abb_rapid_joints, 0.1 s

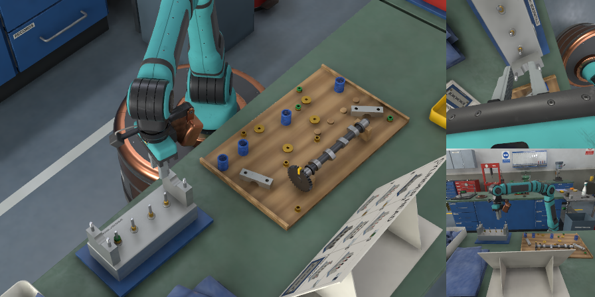R joints 72 11 76 0 93 -130, 278 -672 213, 0 0 -100, -85 53 0, 27. Camera 888 -1549 1533, -29 57 -77, 90 43 -2
MoveAbsJ [72.0,11.0,76.0,-0.3,92.8,-130.2], vmax, fine, tool0;
g_MoveTo 26.9;

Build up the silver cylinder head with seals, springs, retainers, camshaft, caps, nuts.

MoveAbsJ [68.3,5.2,85.1,0.1,89.8,-124.5], vmax, fine, tool0;
